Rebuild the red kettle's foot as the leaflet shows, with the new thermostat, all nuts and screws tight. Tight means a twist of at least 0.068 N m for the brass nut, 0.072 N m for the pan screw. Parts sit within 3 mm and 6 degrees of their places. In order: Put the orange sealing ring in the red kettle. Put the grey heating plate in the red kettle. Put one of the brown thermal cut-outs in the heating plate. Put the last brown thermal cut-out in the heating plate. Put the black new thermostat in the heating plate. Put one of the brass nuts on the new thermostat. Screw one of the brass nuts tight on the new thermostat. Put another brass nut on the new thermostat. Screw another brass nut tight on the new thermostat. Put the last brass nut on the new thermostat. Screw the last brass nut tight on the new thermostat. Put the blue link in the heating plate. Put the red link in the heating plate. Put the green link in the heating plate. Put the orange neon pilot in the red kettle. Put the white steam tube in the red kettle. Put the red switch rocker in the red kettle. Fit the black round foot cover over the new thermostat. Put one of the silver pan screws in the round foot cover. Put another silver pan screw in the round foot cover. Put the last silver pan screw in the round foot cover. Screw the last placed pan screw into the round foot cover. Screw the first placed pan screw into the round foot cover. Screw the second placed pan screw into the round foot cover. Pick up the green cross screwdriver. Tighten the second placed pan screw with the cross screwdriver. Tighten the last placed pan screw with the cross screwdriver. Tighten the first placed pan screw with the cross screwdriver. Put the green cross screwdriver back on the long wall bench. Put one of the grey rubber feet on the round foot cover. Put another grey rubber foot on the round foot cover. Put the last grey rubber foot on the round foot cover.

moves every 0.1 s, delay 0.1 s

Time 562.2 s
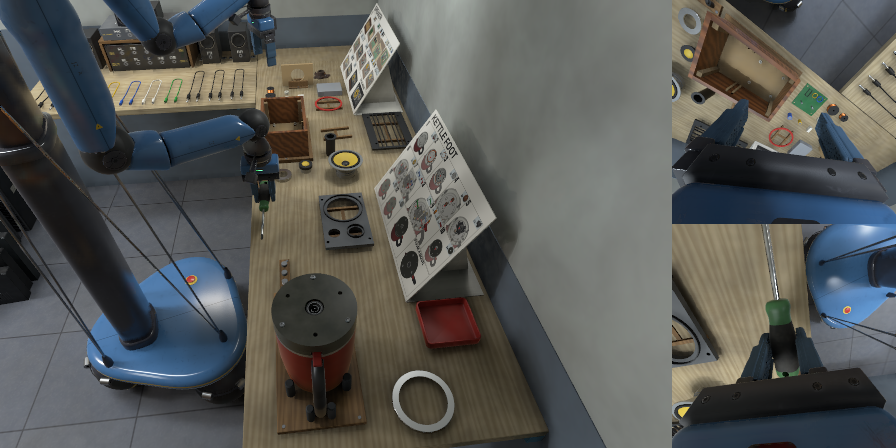C545 R443692466500600500400500490033e379619419 L434646583500600500448500585094e370612541

R524474463499512500500
R526476460499513500500
R527477459499513500500
R527478457499514500500
R526478456499514500500
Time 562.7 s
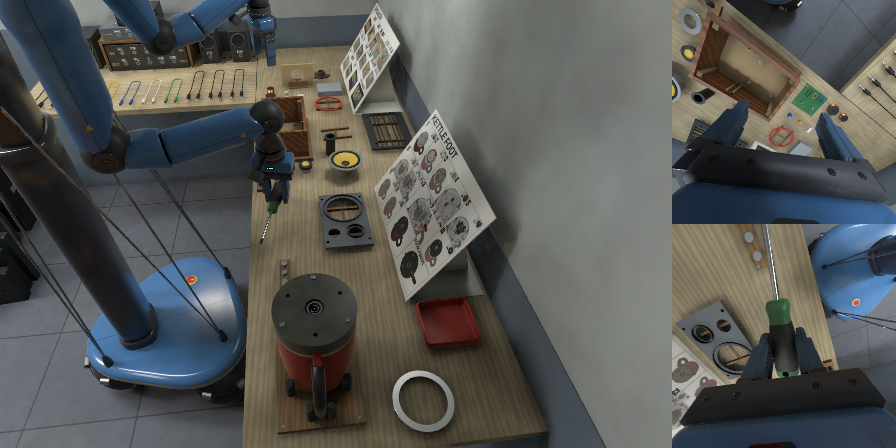C545 R455677447500600501401500513033e380619420 L434646583500600500448500585094e370612541

R526477456499513500500
R525478456499513500500
R525478455499513500500
R524478455499513500500
R524478455499513500500
